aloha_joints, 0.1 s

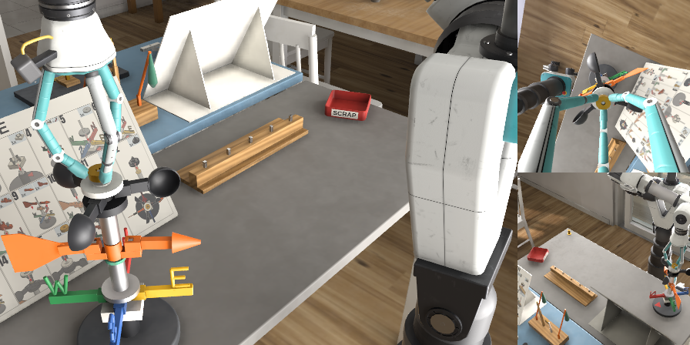R joints 133 -5 -101 94 129 -75 109, 434 217 1059, 0 0 -100, 95 -32 0, 24, tips 0 -18 199, 15 9 199, -17 9 199. Torso joints 299. Base. Camera -71 625 1462, 45 -70 -55, -84 -54 0
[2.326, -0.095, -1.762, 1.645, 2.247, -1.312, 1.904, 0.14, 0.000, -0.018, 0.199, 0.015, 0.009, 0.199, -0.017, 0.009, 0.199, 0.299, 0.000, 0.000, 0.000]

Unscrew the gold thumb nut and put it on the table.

[2.219, -0.072, -1.660, 1.652, 2.129, -1.416, 1.251, 0.05, 0.000, -0.010, 0.197, 0.006, 0.004, 0.196, -0.005, 0.003, 0.195, 0.298, 0.000, 0.000, 0.000]
